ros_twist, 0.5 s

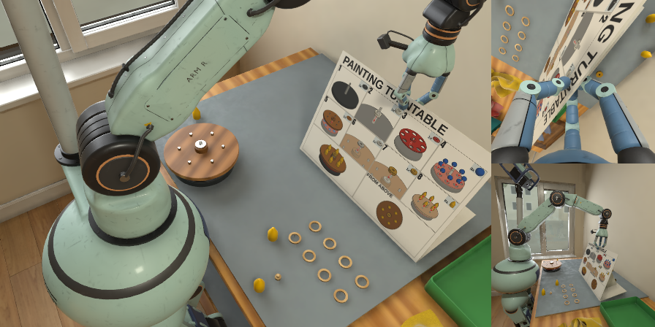R 571 -115 282, -10 -1 -99, 99 4 -10, 0, tips 0 -13 144, 5 1 145, -5 1 145. Base. Camera -56 -487 844, 33 56 -76, 85 -53 -1

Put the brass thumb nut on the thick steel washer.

twist: {linear: {x: -0.074, y: -0.001, z: 0.077}, angular: {x: 0.00, y: 0.00, z: 0.00}}
gripper: {position: 0.025}
thumb: {thumb_x: 0.000, thumb_y: 0.000, thumb_z: 0.000}
index: {index_x: 0.000, index_y: 0.000, index_z: 0.000}
middle: {middle_x: 0.000, middle_y: 0.000, middle_z: 0.000}
cmd_vel: {linear: {x: 0.000, y: 0.000}, angular: {z: 0.000}}
